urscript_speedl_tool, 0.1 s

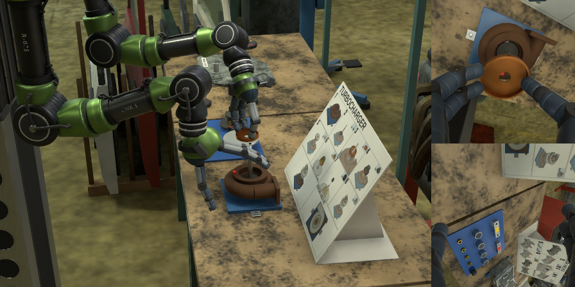R 28 807 1309, 64 76 -11, 77 -63 13, 126, tips 0 -75 146, 12 74 147, -12 74 147. L 61 842 1622, 4 100 -9, 39 -9 -91, 42, tips 0 29 144, 12 -30 146, -12 -29 146. Base. Camera 1028, -1 48 88, 100 2 0

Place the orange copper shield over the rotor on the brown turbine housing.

speedl(in_tool([0.000, 0.000, 0.000, 0.00, 0.00, 0.00]), a=5) # right
rq_move(0) # right
set_thumb([0.000, 0.000, 0.000]) # right
set_index([0.000, 0.000, 0.000]) # right
set_middle([0.000, 0.000, 0.000]) # right
speedl(in_tool([0.000, 0.019, 0.007, 0.00, 0.00, 0.00]), a=5) # left
rq_move(201) # left
set_thumb([0.000, 0.000, 0.000]) # left
set_index([0.000, 0.000, 0.000]) # left
set_middle([0.000, 0.000, 0.000]) # left
set_base([0.000, 0.000, 0.00])
